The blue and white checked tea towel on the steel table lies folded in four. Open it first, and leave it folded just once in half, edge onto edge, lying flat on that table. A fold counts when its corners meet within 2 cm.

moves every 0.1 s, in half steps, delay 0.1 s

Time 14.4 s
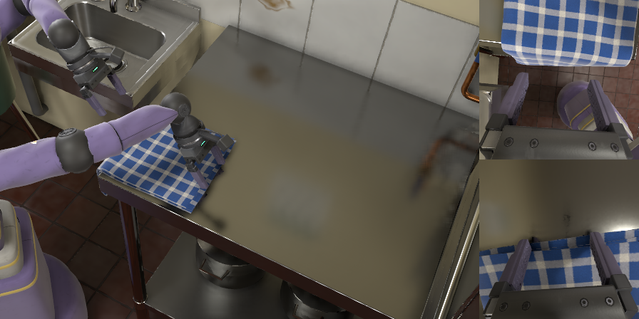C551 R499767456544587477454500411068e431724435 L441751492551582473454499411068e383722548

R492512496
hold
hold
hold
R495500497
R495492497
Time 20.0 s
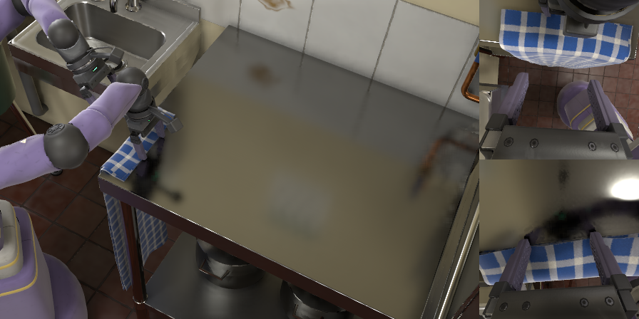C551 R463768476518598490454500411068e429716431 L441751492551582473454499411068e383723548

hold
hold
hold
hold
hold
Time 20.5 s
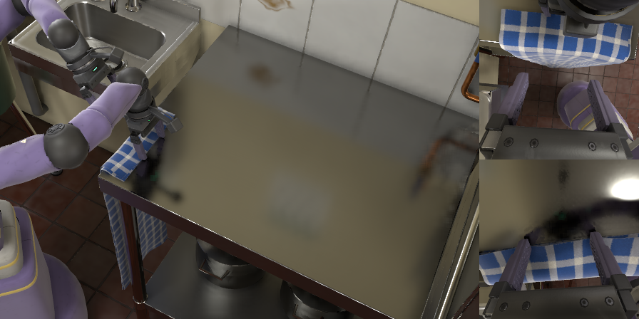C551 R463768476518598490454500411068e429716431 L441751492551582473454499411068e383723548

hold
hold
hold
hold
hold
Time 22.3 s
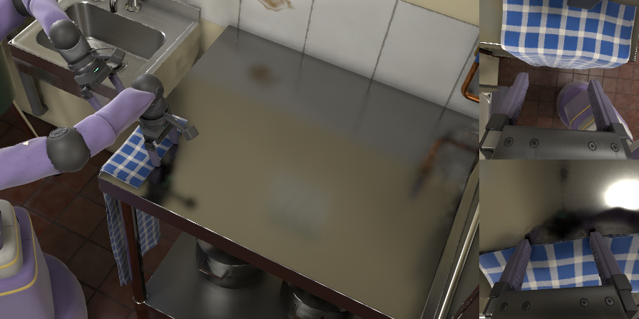C551 R476768470517598491454500411068e430720431 L445752489551582473454499411068e387723545

R547510469 L559544446
R538510474 L542552460499502498500
R527510479 L522552476
R513510488 L507538489
R504510492 L501524496
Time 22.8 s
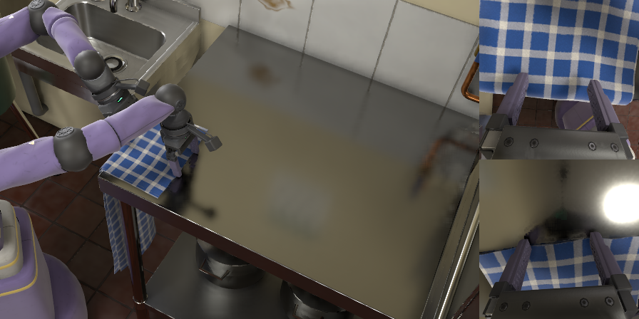C551 R485768465518598491454500411068e430724436 L455764480551582473453499412068e396729537

L497518499
L497516499
hold
L497506499
hold
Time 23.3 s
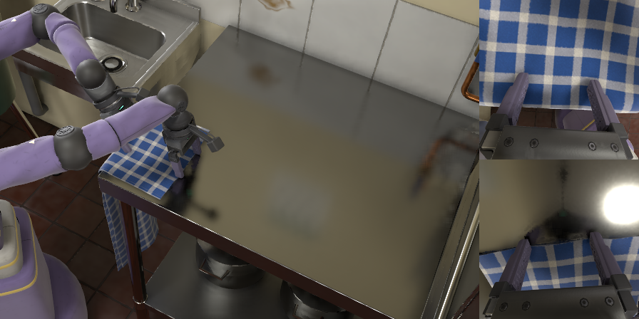C551 R485768464518598491454500411068e430724436 L455767480551581472453500412068e396730537

hold
hold
hold
hold
hold
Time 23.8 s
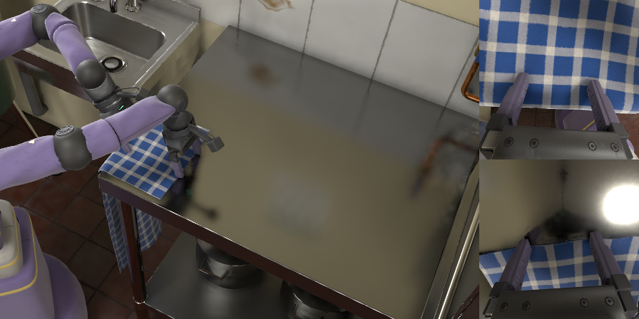C551 R485768464518598491454500411068e430724436 L455767480552581472453500412068e396731537

hold
hold
hold
hold
hold
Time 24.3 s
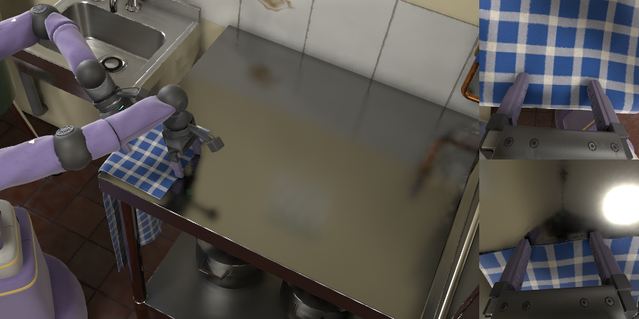C551 R485768464518598491454500411068e430724436 L455767480552581472453500412068e396731537

hold
hold
hold
hold
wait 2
R495498497500492500500
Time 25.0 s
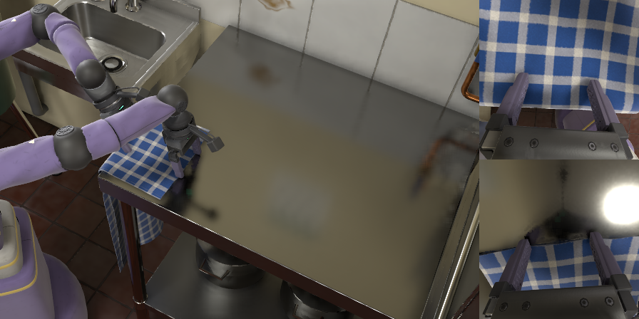C551 R485768464518598491454500411068e430724436 L455767480552581472453500412068e396731537

R488486502500482500500
R476476510501472502500
R461474516501468502500 L497506499
R454486520501466502500 L497506499501500502500
R454498520501466504500
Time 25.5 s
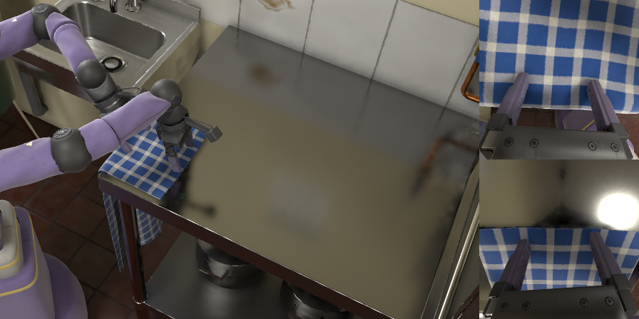C551 R480764467519598495474500403068e430719429 L455767480551581472453500412068e396730537

R465510515501470504500
R477520507501478502500
R488524502501488502500
R496522499
R497512499
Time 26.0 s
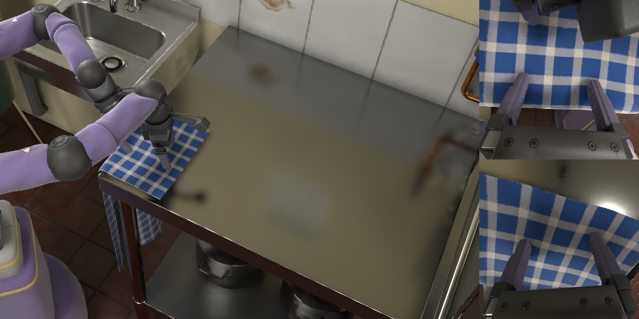C551 R473768470517599499495500400068e431720426 L455767480551582473453500412068e396730537

L497504499
L492490502
R499508498 L489476504
R512506492500500494500 L487466504
R528506483500500485500 L487466506
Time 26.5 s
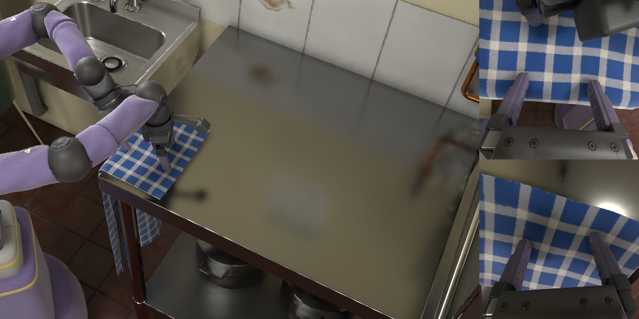C551 R474768470518598499495500400068e431720426 L454764481551582473453499412068e395728538

R546506471499502477500 L492478502
R558506465498502473500
R564506463499500471500
R564506463499500469500
R563506462499500469500
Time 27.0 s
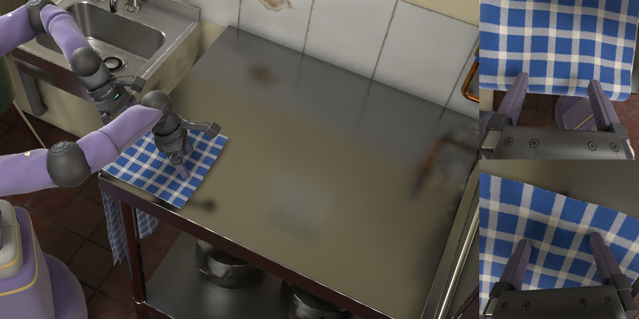C551 R488768463539592498495500400068e431721422 L452760481551582473453499412068e395727538

R563506462499500471500
R564506463499500471500
R564506463499500469500
R563506462499500469500
R563506462499500471500 L497498499
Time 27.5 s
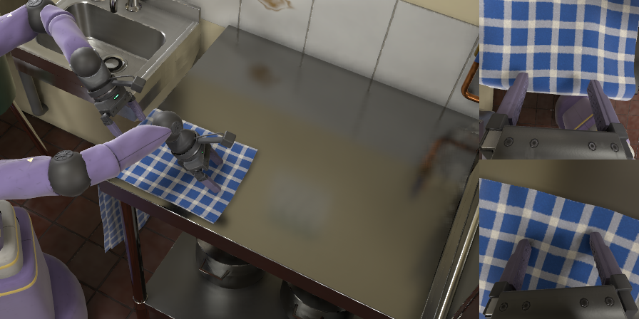C551 R506767454563578497495500400068e432725420 L452760481551582473453499412068e395727538

R563506462499502471500
R560506463499502471500 L499502498
R549506468499500475500 L508518493
R537506476499500484500 L517532488
R518506484500500492500 L512528492
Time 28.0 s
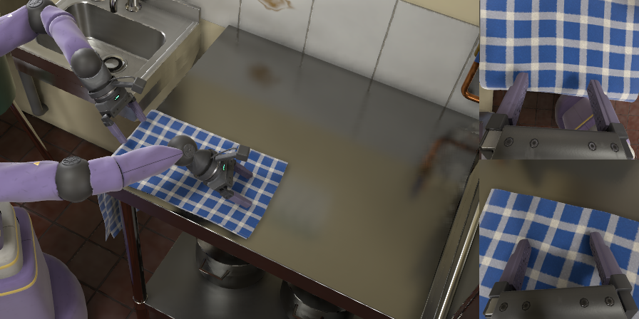C551 R522767446580560496495500400068e433732424 L454763481550582473453499412068e396729537

R502506493 L503518497
L497514499
R494506495500502500500 L497512497
L497508499
hold
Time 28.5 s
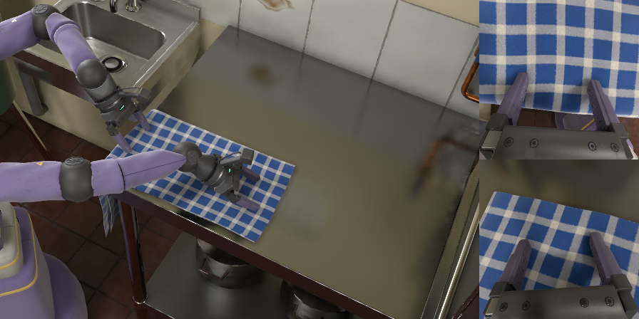C551 R523767445582557496495500400068e433733424 L455767480551582473453499412068e396731537

hold
hold
hold
hold
hold
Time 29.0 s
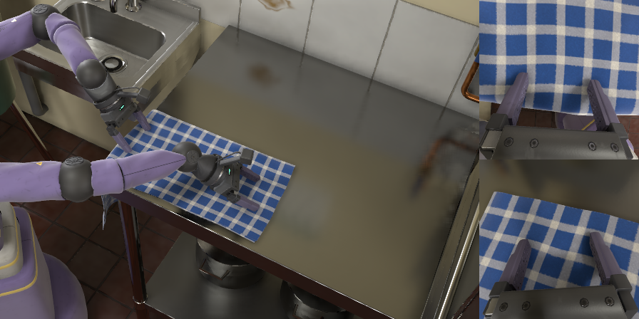C551 R523767445582557496495500400068e433733424 L455767480551581472453499412068e396731537

hold
hold
hold
hold
hold
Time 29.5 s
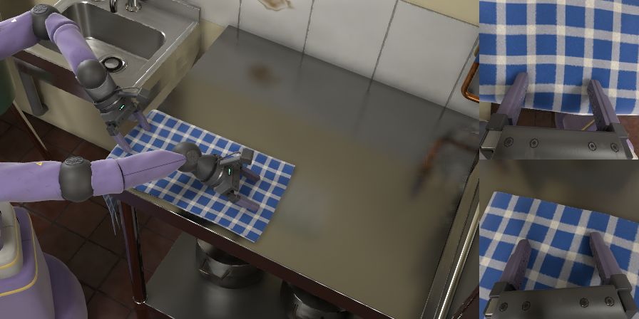C551 R523767445582557496495500400068e433733424 L455767480551581472453499412068e396731537

hold
hold
hold
hold
hold
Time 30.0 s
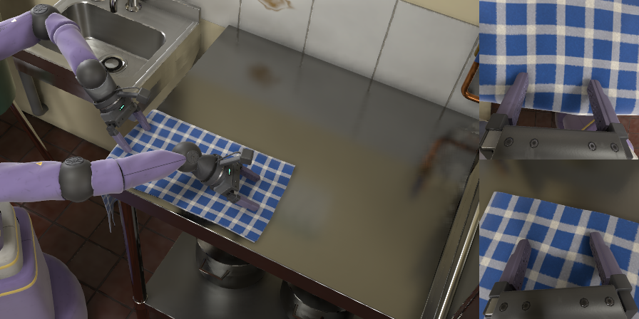C551 R523767445582557496495500400068e433733424 L455767480551581472453499412068e396731537

hold
hold
hold
hold
hold
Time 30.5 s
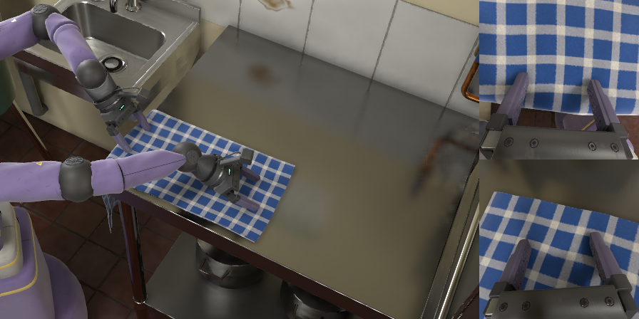C551 R523767445582557496495500400068e433733424 L455767480551581472453499412068e396731537

hold
hold
hold
hold
hold
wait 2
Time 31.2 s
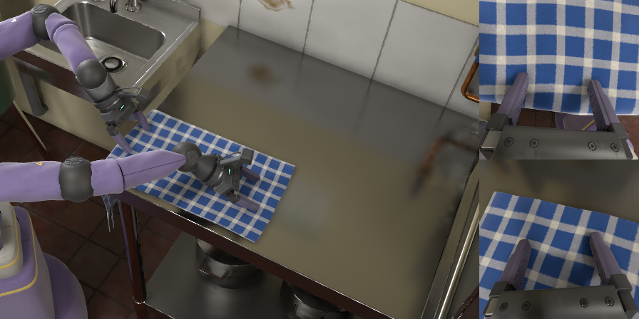C551 R523767445582557496495500400068e433733424 L455767480551581472453499412068e396731537

hold
hold
hold
hold
hold
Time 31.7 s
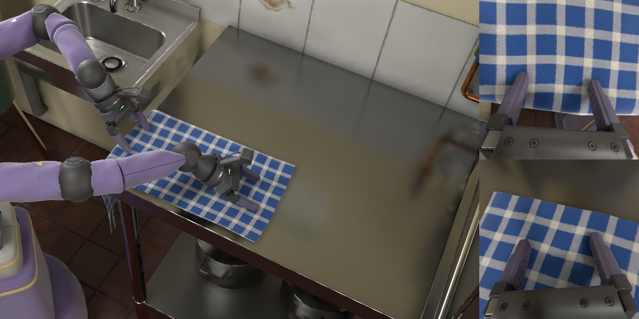C551 R523767445582557496495500400068e433733424 L455767480551581472453499412068e396731537

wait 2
R478492505501500510500
R459478515502500520500
R435472528502500527500
R415476537501500531500e490452486
R406482542502500533500
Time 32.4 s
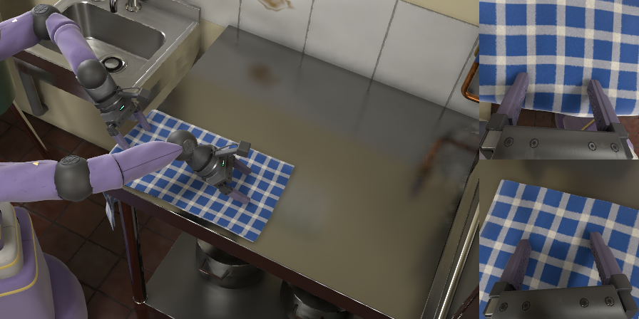C551 R514763449572569497496500400068e431724419 L455767480551582473453499412068e396730537

R405490544500500535500
R405496546501500537500
R403500547501498537500
R403504545502498535500
R409510543502500535500
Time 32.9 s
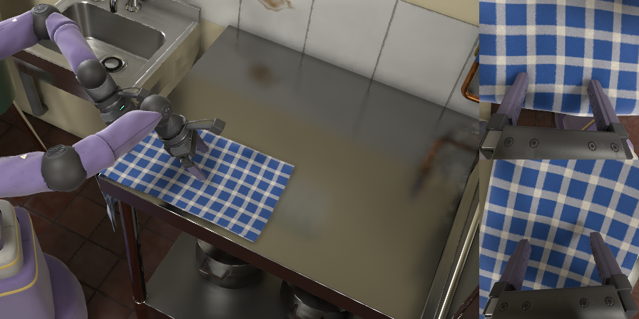C551 R488762462547589498497500400068e429717419 L455767480551582473453499412068e396730537

R427520533501500531500
R446528523501500523500
R470528511500500515500
R489524504
R496514499
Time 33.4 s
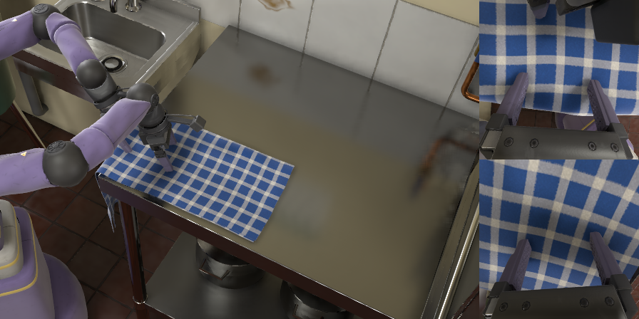C551 R475768468527596499497500400068e430718422 L455767480551581472453499412068e396730537

R496508499 L497504499
L496490499
R499508498500500500500 L492470502
R510508493501500496500 L483454512
R525506486499502490500 L472448519
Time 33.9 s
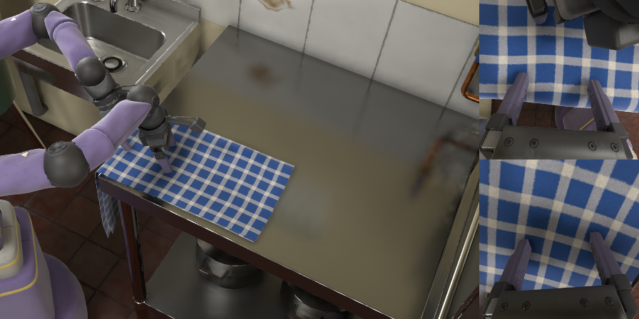C551 R475768468528596499497500400068e430719422 L454763481551582473453499412068e395728538

R539506477499502484500 L461456524
R548506473500500479500 L454466529
R554506471499500477500 L458478528
R556506470499502477500 L467486523
R556506470499502477500 L481494512
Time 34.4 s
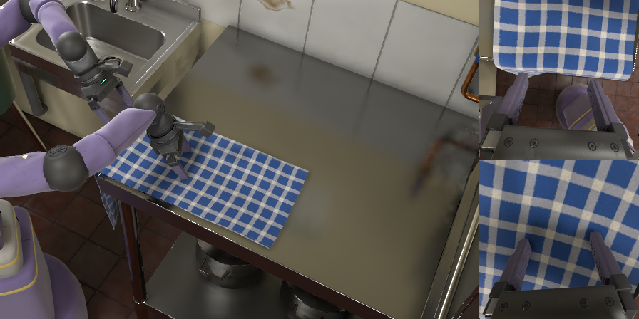C551 R488768462545589498496500400068e431720420 L443753489551582473453499412068e386724546

R555506468499502477500
R555506468499502477500
R555506468499500477500
R554506471499500477500
R554506471499502477500
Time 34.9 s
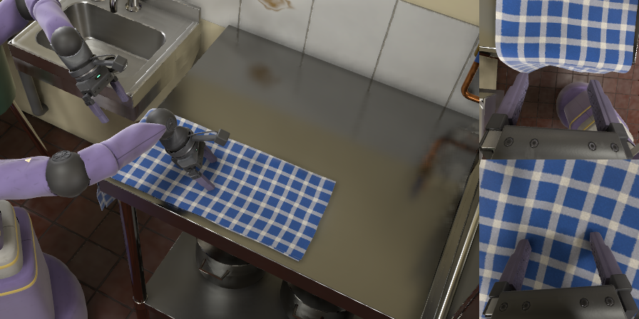C551 R502768456561579497495500400068e431724419 L442753489551582473453499412068e386724546

R554506471499502477500
R554506471499502477500
R553506469499502477500
R551506470497500478500
R542506474499500482500
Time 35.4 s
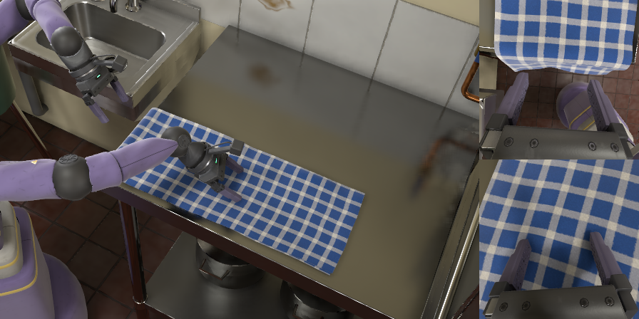C551 R517767449576564495494500400068e433730423 L442753489551582473453499412068e386724546

R530506480500502485500
R513506488
hold
R496506495500500500500
hold
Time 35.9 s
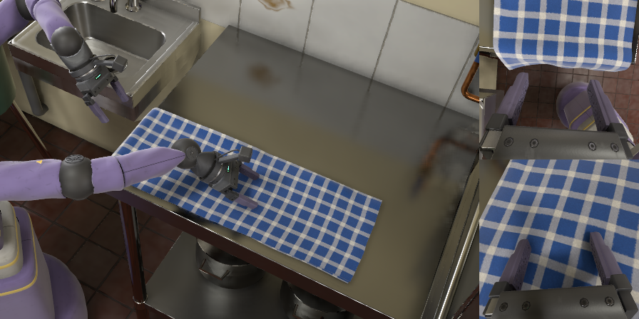C551 R523767446582557494493500400068e433733425 L442753489551582473453499412068e386724546

hold
hold
hold
hold
hold
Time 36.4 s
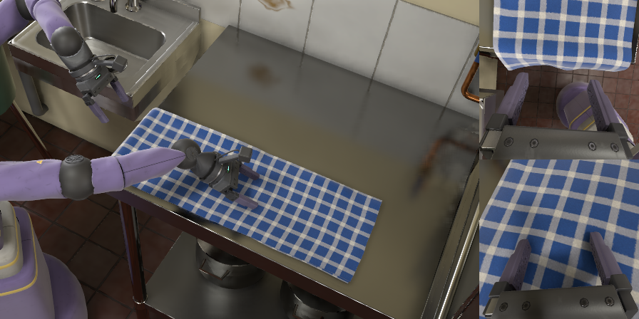C551 R523767446582557494493500400068e433733425 L442753489551582473453499412068e386724546

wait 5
R466486511501498510500
R437472526501494518500e492448467 Le500502500
R422482532500492521500
R420506533500494519500
R448520522500496513500
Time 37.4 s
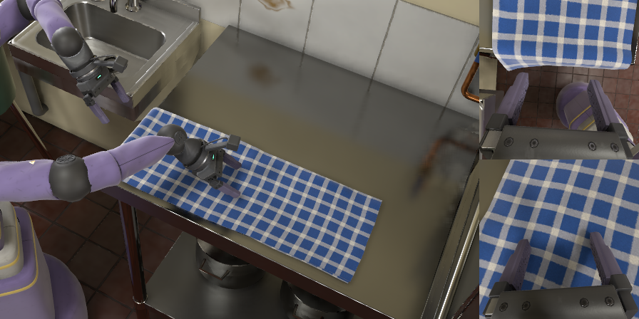C551 R509765453574568498498500400068e431723417 L442753489551582473453499412068e386724546

R481522508
R503512497500500500500
R512506490501500496500
R522506485500500494500
R532504482500502492500
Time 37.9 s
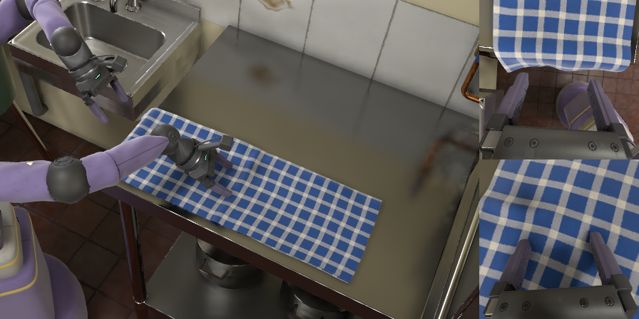C551 R510767452574567499499500400068e431725417 L442753489551582473453499412068e386724546

R536504481500502492500
R535504479499500490500
R533504479501500489500
R531504480501500489500
R524504484500500492500
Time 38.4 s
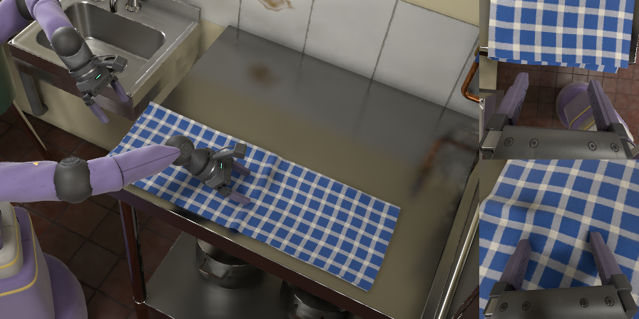C551 R520767448580560499498500400068e433730422 L442753489551582473453499412068e386724546

R517506488
R508506491499502498500
hold
hold
R494506495500500500500
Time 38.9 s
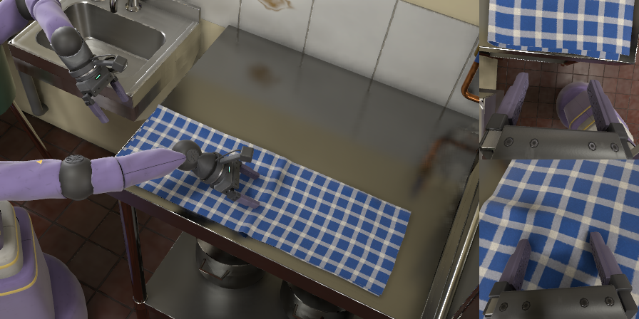C551 R523767446582557498497500400068e433733425 L442753489551582473453499412068e386724546

hold
hold
R469494509500498508500
R448486520500498515500
R458496513501500510500
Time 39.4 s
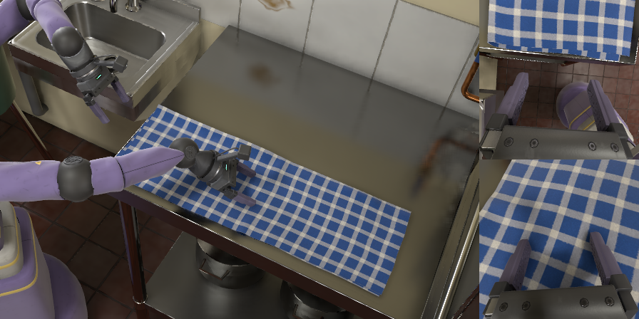C551 R519766449579561499498500400068e432728421 L443754489550582473453499412068e386724546

R480510504
R497512497500500500500
R506506494499500498500 L502500499
R517506488501500496500 L520502496503500503500
R522504485500500494500 L541504491504500507500
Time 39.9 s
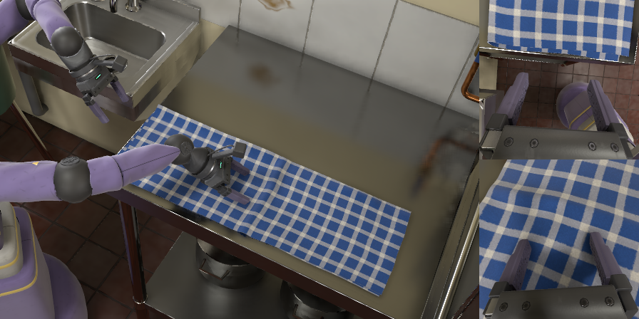C551 R519767448579561499498500400068e433730422 L444754489550582473453500412068e387724545

R521504487500500494500 L559510488505500509500
R514502490500500494500 L571516486505500511500
R502492493 L572526484508500512500
R491478497500500500500 L566534482507500510500
R466470500501504504500 L546536486507500508500
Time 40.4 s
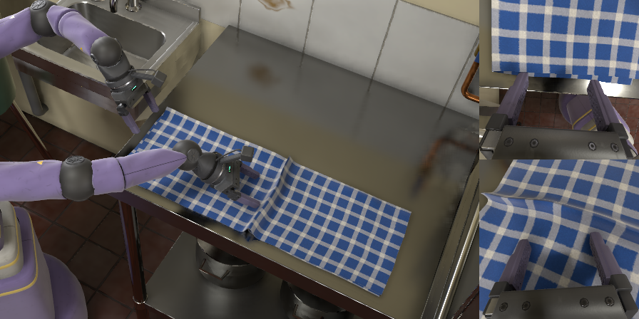C551 R523765446582558499498500400068e433731423 L463760485540589478453499412068e400726530

R438470502502508508500 L526536490504498505500
R415468503504512511500e485448459 L509526495503498501500
R401468503502516514500 L500518500
R395474505503518516500 L497516503
R394478508503518518500 L494514502
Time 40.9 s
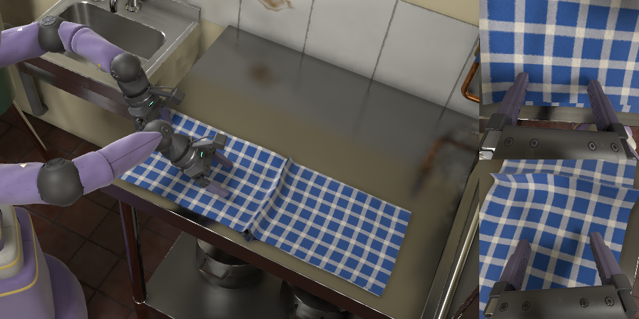C551 R501757447575566491486502401068e428717410 L467767483537591480453500412068e403729525

R394484508503516518500 L492508502
R394490508503516518500e484472490 L489504505
R392498508503518518500e487476498 L483504507
R390504511503518518500e490482503 L480504510
R393510512503518518500e494484508 L482504510
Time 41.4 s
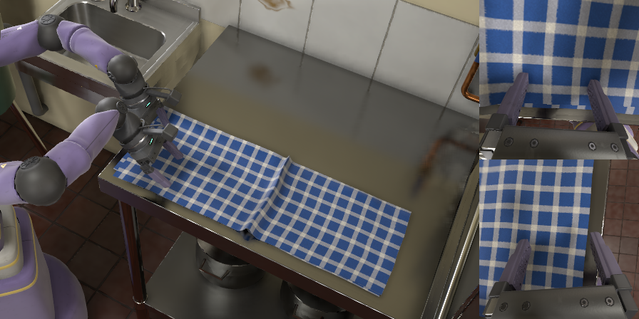C551 R472756449562577483470503405068e423709406 L465768485538590480453500411068e402730528

R393516512503518518500e496486514 L486504509
R395524513503518518500
R400528514503516518500
R414528512503514516500
R433524508502512512500
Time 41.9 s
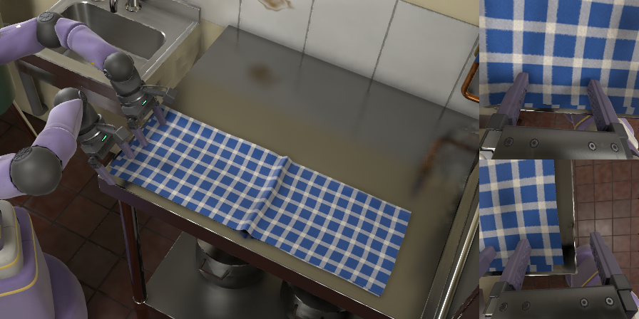C551 R446762453547585478456501410068e422706409 L464768486538590480454500411068e401730529

R462514505
hold
hold
hold
hold
hold
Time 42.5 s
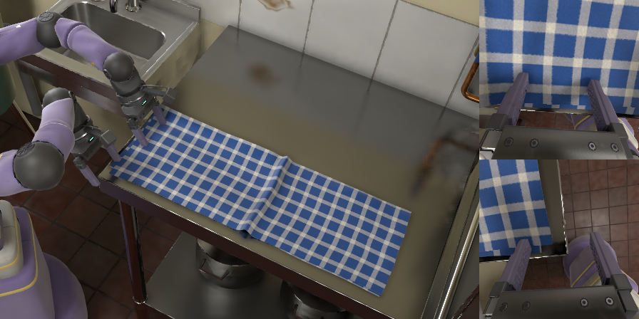C551 R441764453544587477453500411068e423706411 L464768486538590480454500411068e401730529

R494498502
hold
hold
hold
R495508504
R490516507
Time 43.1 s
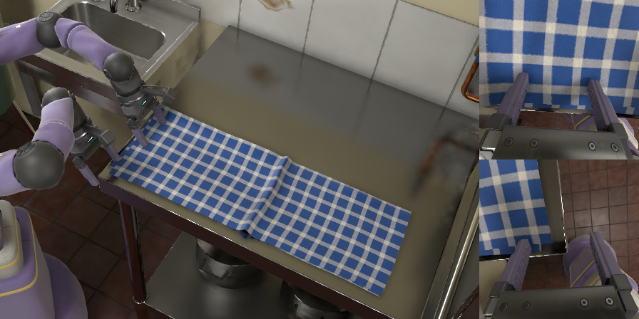C551 R441765454544587477453500412068e423706412 L464768486538590480454500411068e401730529

R491520505
R496518501
R498510501
R496504501
L497504505501502502500
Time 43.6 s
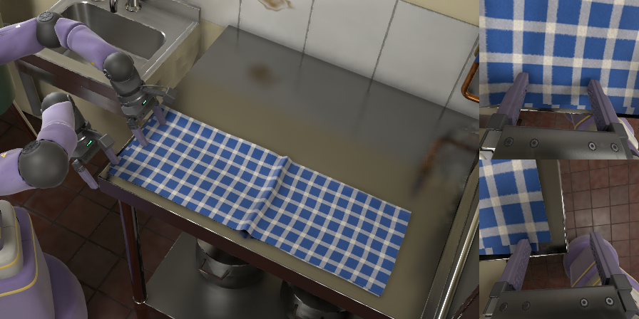C551 R440768454545586477453501412068e424708413 L464768486538590480454500411068e401730529

L499502509
R498504501499500503500 L500502515500504500500
L503504518
L503504516500502500500
L502502512500502500500
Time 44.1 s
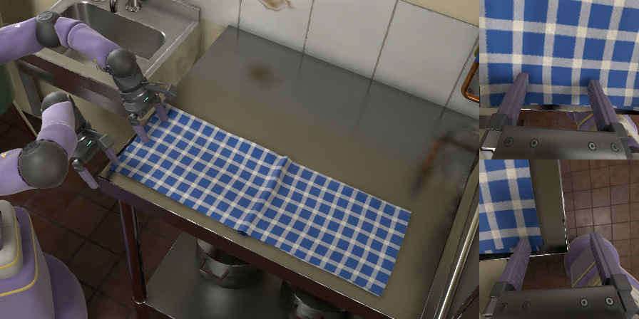C551 R440768454545587477453501412068e424708413 L464768489537590479451499413068e401730530

hold
hold
hold
hold
R496488499
R498472501
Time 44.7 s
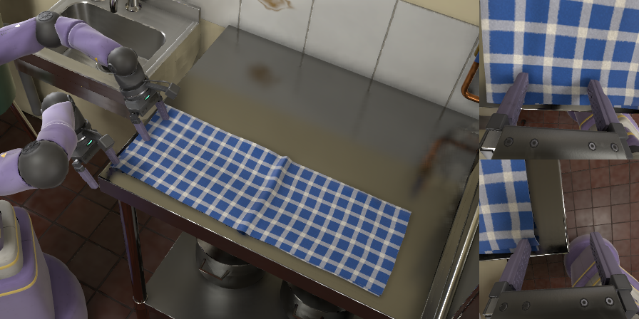C551 R440767454544587477453501412068e424707413 L465768490537590478450499413068e400730531

R520466496499496496500e491488490 L496502501
R543466491498490492500e492494481
R567464486497486490500e495502476 L492504502
R587462484496484487500e497508478 L489504504
R596468485497484484500e501512483 L485504507
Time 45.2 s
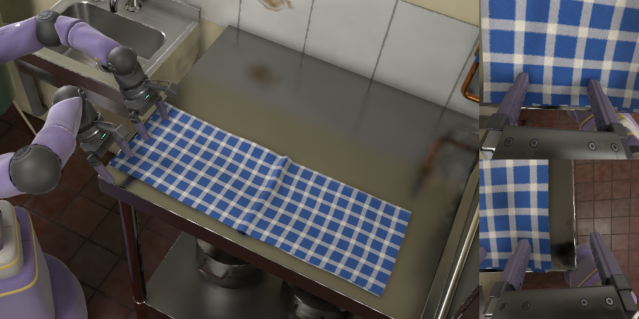C551 R455758452552583480462501407068e422706407 L464768490537590478451500413068e400730532

R598476484497484484500 L483504507
R600484486495482485500 L485504507
R600492486495482485500 L489504505e497494503
R600498486497482484500 L490504503e498496501
R600504486497482482500
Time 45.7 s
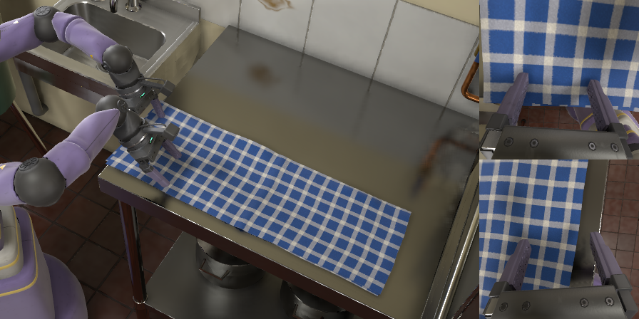C551 R483755448564575487478502403068e424711406 L462768491537590478451500413068e398729534

R601512488497482482500
R598516491497482484500
R596520491497482484500
R593522490497482484500
R577522493498484486500
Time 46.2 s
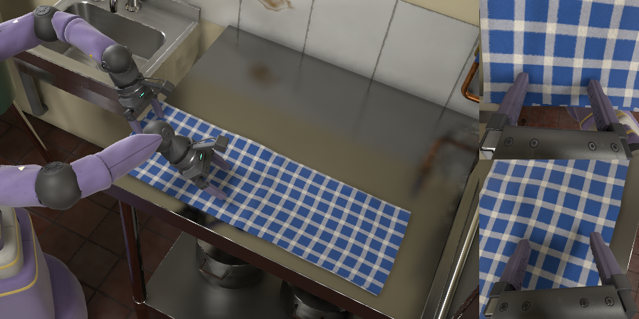C551 R511760445575566496494501400068e430722413 L462768491537590478451500413068e398729534

R558516497498488488500
R529508497498494492500
hold
hold
hold
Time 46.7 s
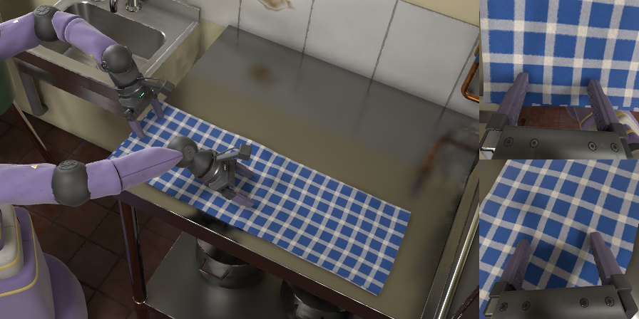C551 R520763444578562500500500400068e432727418 L462768491537590478451500413068e398729534

hold
hold
R490498501
hold
hold
hold
